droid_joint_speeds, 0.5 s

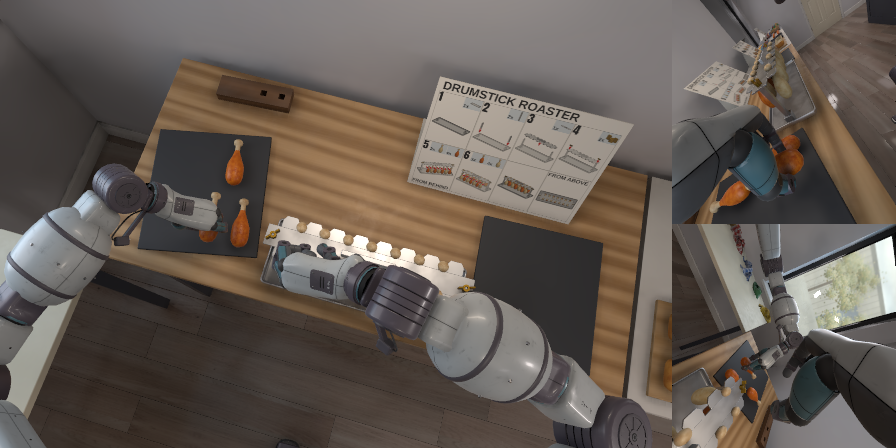R joints 88 32 -58 122 75 -59 -34, 596 122 349, 53 31 -79, -30 94 17, 28, tips 22 25 153, 22 91 155, 9 55 92. L joints 54 65 -37 97 101 -70 -62, 642 390 83, 7 -1 -100, -22 98 -2, 21, tips 21 -28 153, 23 -85 155, 9 -54 79. Torso joints 507. Base. Camera 418 12 1216, 27 8 -96, 28 -96 0

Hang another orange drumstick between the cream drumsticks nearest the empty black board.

[0.07, -0.33, -0.10, -0.36, 0.17, -0.07, 0.08, 0.77, 0.000, 0.000, 0.000, 0.000, 0.000, 0.000, 0.000, 0.000, 0.000, -0.30, 0.17, 0.20, 0.36, 0.14, 0.43, -0.48, 0.95, 0.000, 0.000, 0.000, 0.000, 0.000, 0.000, 0.000, 0.000, 0.000, 0.002, 0.000, 0.000, 0.000]
